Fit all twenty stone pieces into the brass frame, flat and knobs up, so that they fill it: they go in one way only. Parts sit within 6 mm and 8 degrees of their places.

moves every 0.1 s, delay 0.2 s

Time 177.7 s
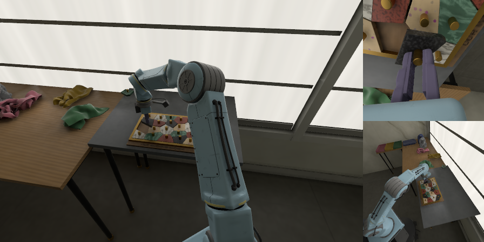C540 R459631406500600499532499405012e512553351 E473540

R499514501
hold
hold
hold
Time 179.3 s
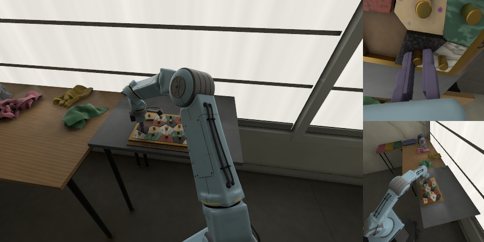C540 R454642405500600500534500406012e508557353 E473540

hold
hold
hold
R500500500500500500514
R500500500500500500509
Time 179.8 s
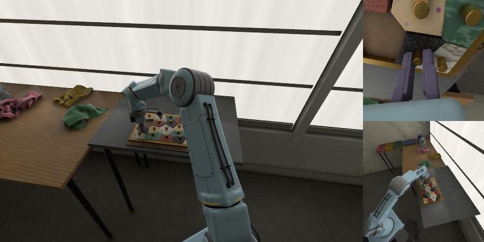C540 R454643404500600500534500406012e508557353 E473540

hold
hold
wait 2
R501493499
R501480498
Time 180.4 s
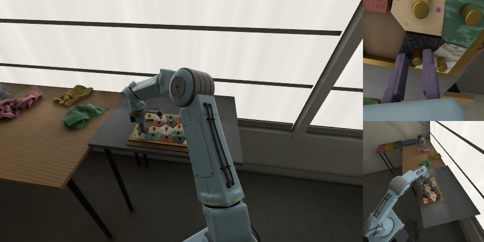C540 R454643404500600500534500406021e508557353 E473540

R505477497500505500500
R512486498500515500500e510490494
R520495499499526500500e512490495
R526498500499535500500e511488492
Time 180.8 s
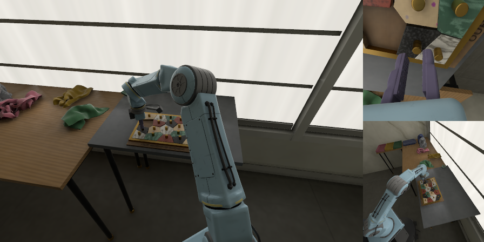C540 R455636404500600500531500405021e509554351 E473540

R528497501500540500500
R530497502500543500500
R528496503499543498500
R527496504497543495500
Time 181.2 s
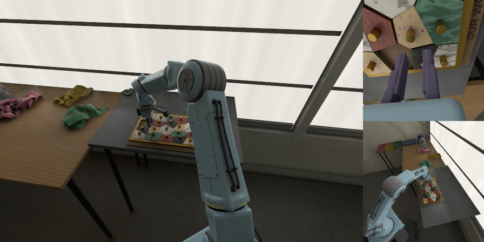C540 R466635404500600500482499402021e514549348 E473540

R525497505493542492500
R525497507487542489500
R525497509481542488500
R525498511478541491500
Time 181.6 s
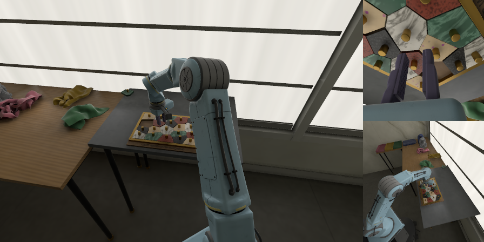C540 R479633406506599491421499439021e513549348 E473540

R526499513478541495500
R528500514477542498500
R529501515476542502500
R531502515477542506500
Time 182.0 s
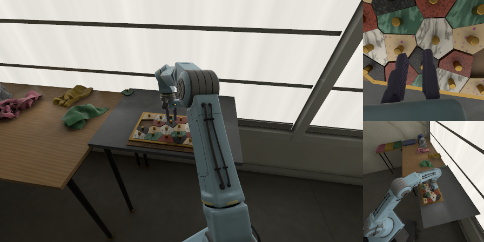C540 R489632410503592461400499490021e513560356 E473540

R534503516479543510500
R536504516481542513500
R533504514484538514500e549515504
R528503511488531513500e540506499
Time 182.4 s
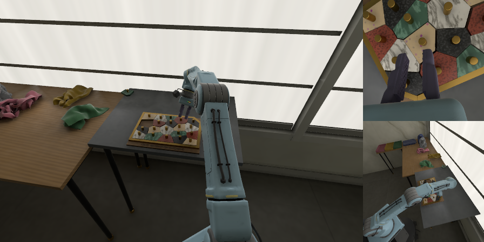C540 R502632416464573442415500553021e527575367 E473540

R518501507494519509500
R508501503498509504500
hold
R500500500
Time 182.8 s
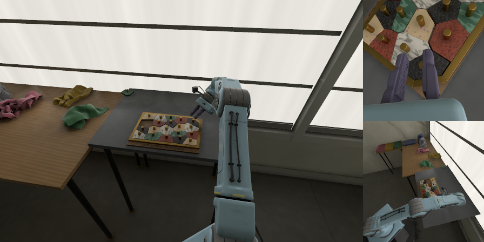C540 R514633421429554455447500585021e543579367 E473540

hold
R500505501500500501500
R501514502
R502518502
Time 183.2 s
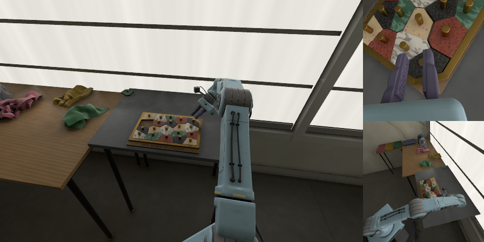C540 R514633421428554457449500586021e544578367 E473540

R501514500
R501509498
R501506499
R501503500499500500486
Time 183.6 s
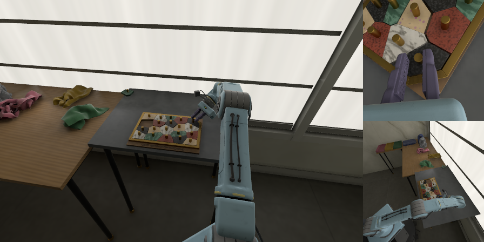C540 R515639422427553457449499586021e544582369 E473540

hold
hold
hold
hold
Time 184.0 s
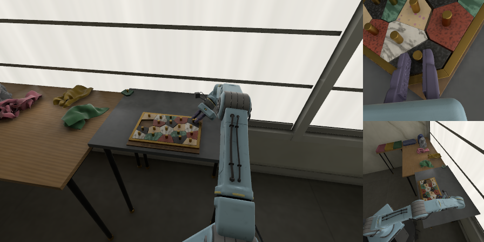C540 R515641422427553456449500586013e545583369 E473540

hold
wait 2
R500499500
R500498500
R500494500
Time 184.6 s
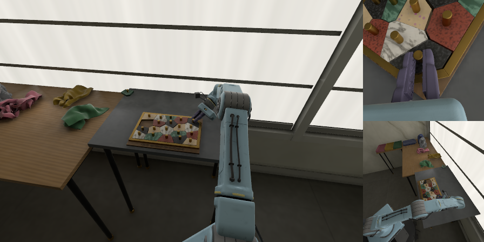C540 R515641422427553456449500586011e545583369 E473540

R500488500
R500482500
R500477500
R493475500503495498500
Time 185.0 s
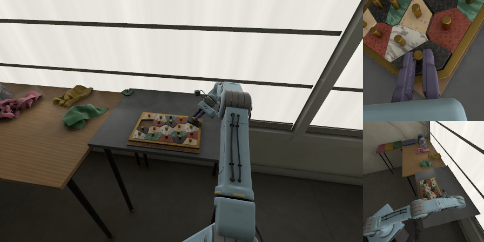C540 R515637422427553456449500586011e545582368 E473540

R479475501509488495500
R462480503515479491500
R450488504521471489500
R445495505526467491500
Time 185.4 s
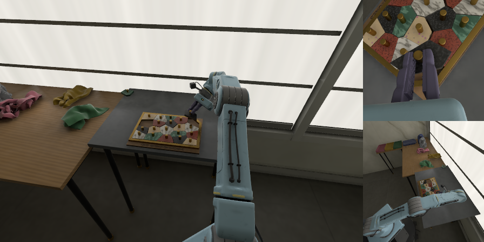C540 R509627422436561453438495578011e541577367 E473540

R443498505528466494500
R445500505529466497500
R445502506530466501500
R448503507530466505500
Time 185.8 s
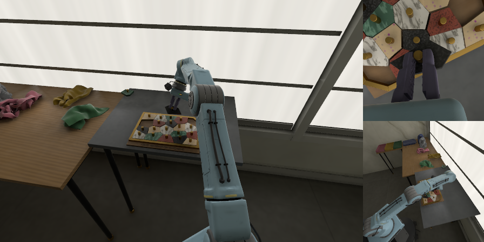C540 R486625424467585458408482535011e521575367 E473540

R451505509528467508500
R449507510527466512500
R450509511525466516500
R450509513523466520500
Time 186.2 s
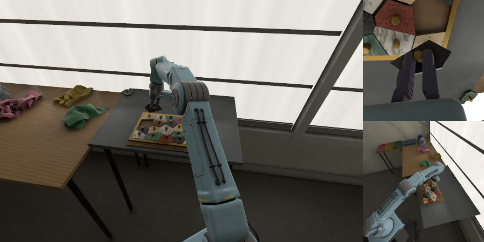C540 R463627427475595483407471475011e508570362 E473540

R450510515520466522500
R455510515516470521500
R462509513512476519500
R475516510507484514500
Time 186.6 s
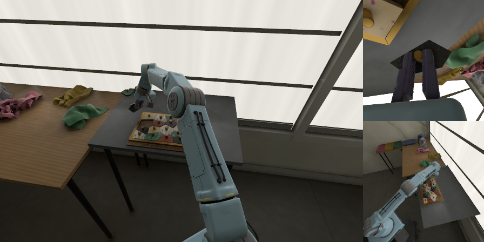C540 R441630433453588494444466425011e505575364 E473540

R488530506503492508500
R496532503
R500517501
hold
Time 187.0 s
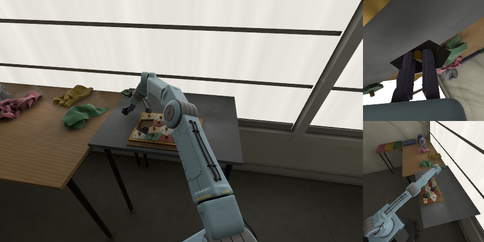C540 R432640436441580491467465412012e501592369 E473540

hold
hold
R500501500500500501500
R499502499
R499503498500500501500
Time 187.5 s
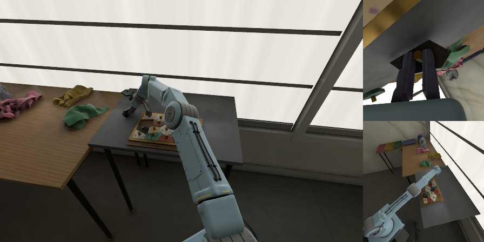C540 R432642436440580491466465412012e501594369 E473540

R499502499
R500502500
R499503500
hold
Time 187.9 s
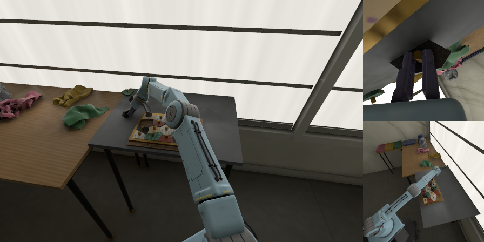C540 R431643436439579491467465412012e502593370 E473540

hold
R500502500500499500514
R500501500500499500509
R500501500500500500500
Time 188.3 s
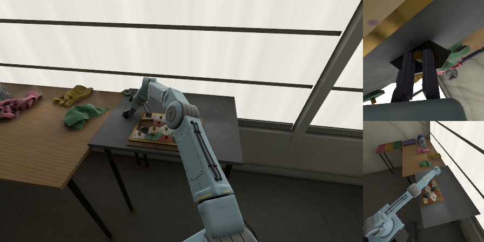C540 R431644436439579491467465412012e502594370 E473540

hold
hold
hold
R500498499
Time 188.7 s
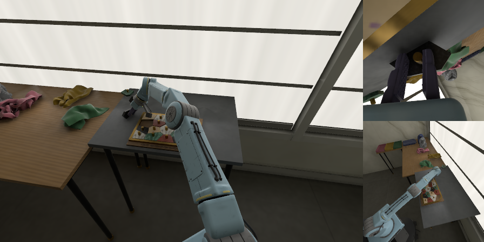C540 R431644436439579491468465412021e502594370 E473540

R501495498
R505488498
R511479500
R512474495500496496500
R509475484500490488500
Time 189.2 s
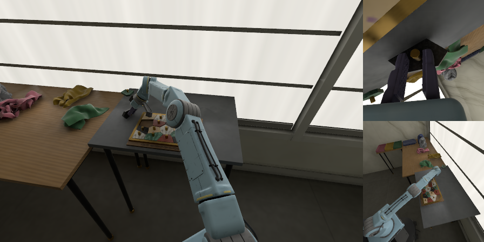C540 R432642435439579491468465412021e503592369 E473540

R507482471499483479500
R510489461500475471500
R512495460502470466500
R511497467505469465500
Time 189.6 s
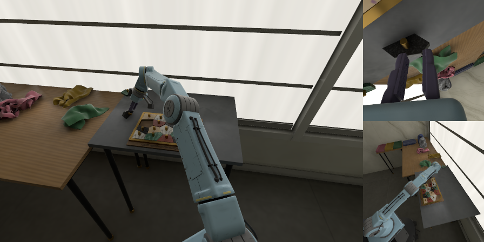C540 R437632429455588483475469408021e499585366 E473540

R508498479508469465500
R503499490511468466500
R496501500515467467500
R488501510518467469500
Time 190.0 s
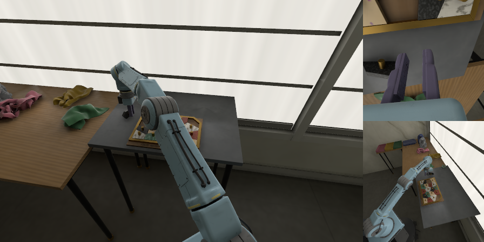C540 R442630416511598483505482402021e482581357 E473540

R479501519520466471500
R469502525522466473500
R471502522522470477500
R481502512518477484500
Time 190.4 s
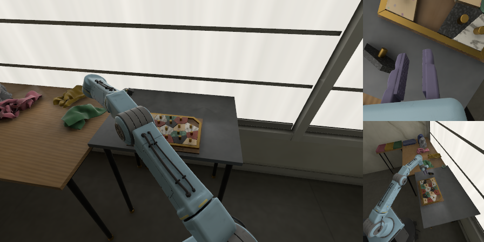C540 R435630421555578530552496415021e461589345 E473540

R489502504515481489500e498474485
R491502501514482491500
R491503500514482491500
R494502498515481491500
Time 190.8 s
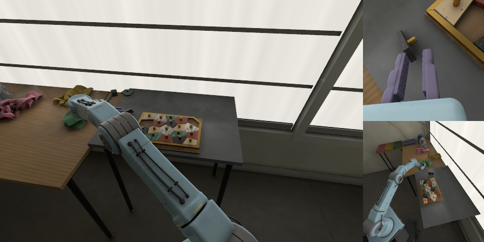C540 R429631425556555562575500433021e458584339 E473540

R496506497514482492500
R498519498509486494500
R499526499504491496500
R500518500501495498500
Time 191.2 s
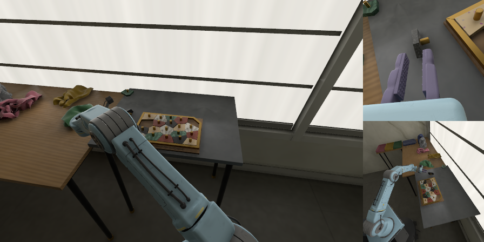C540 R426632425541532585590501456021e457576333 E473540

hold
hold
hold
R502502507
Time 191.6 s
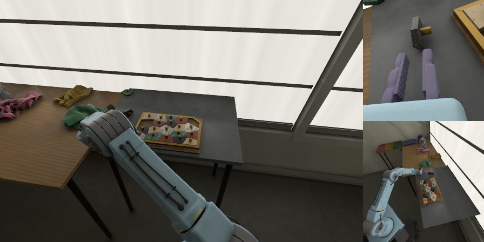C540 R425639424534528590594499465021e455577332 E473540

R504504513501500501500
R504505515
R501504511
R500502507
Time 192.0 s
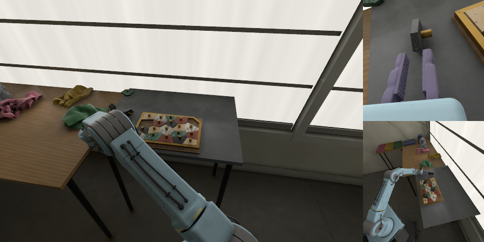C540 R427640427534528590593500464021e456579334 E473540

R500501504
hold
hold
R500500500500500500486
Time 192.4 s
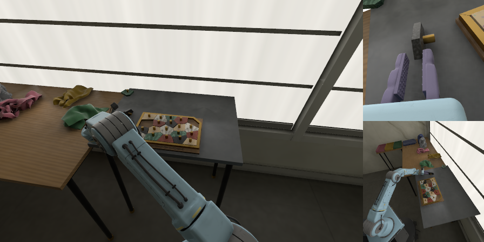C540 R427641431534528590594500465021e456582336 E473540

hold
hold
hold
hold
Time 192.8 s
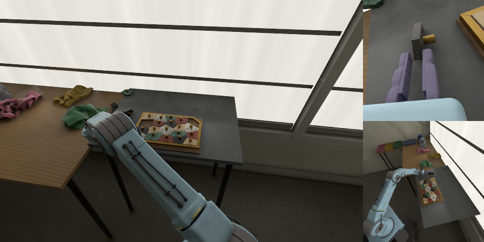C540 R427641431534528590594500465011e456582336 E473540

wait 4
R500499500
R500497500
R500494500
R500493500
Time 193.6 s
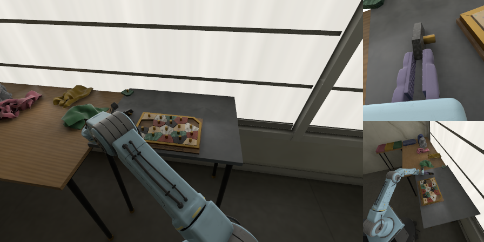C540 R427641431534528590594500465011e456582336 E473540

R500495500
hold
hold
hold
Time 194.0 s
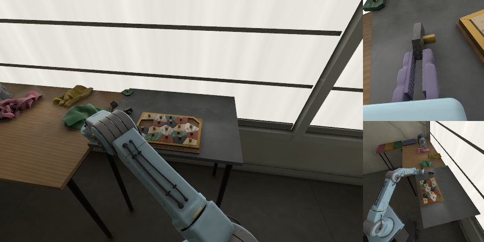C540 R427639431534528590594500465011e457580336 E473540

R500493500
R500485502500499500500
R498476510500495500500e511487504
R495474522501490499500
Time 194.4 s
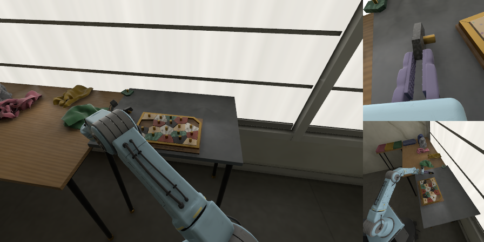C540 R427637431534528590594500465011e457580335 E473540

R493480536502484499500
R491493544502480500500
R491499550502478500500
R490501552503477500500
